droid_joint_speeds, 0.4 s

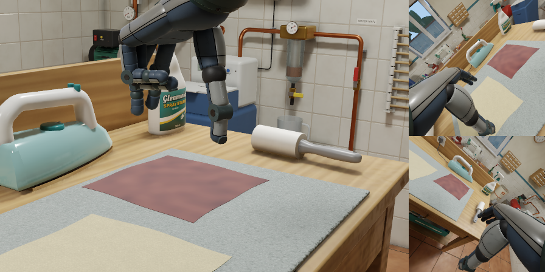R joints 144 40 64 125 82 64 -142, 433 0 1119, 0 0 -100, 88 48 0, 93, tips 15 -10 122, 21 103 119, 4 105 123, -13 105 119, -28 101 98. L joints 157 -11 -64 128 -113 56 73, 375 482 1076, 6 -2 -100, -94 -34 -5, 93, tips 15 10 122, 24 -103 119, 6 -105 123, -9 -31 79, -19 -32 71. Torso joints 817. Camera -117 665 1197, 89 -38 -26, -39 -92 2

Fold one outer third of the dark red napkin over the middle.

[0.00, 0.00, 0.00, 0.00, 0.00, 0.00, 0.00, 0.00, 0.000, 0.000, 0.000, 0.000, 0.000, 0.000, 0.000, 0.000, 0.000, 0.000, 0.000, 0.000, 0.000, 0.000, 0.000, -0.11, 0.34, 0.49, -0.10, 0.76, 0.10, -0.94, 0.00, 0.000, 0.000, 0.000, 0.000, 0.000, 0.000, 0.000, 0.000, 0.000, 0.000, 0.000, 0.000, 0.000, 0.000, 0.000, 0.001]
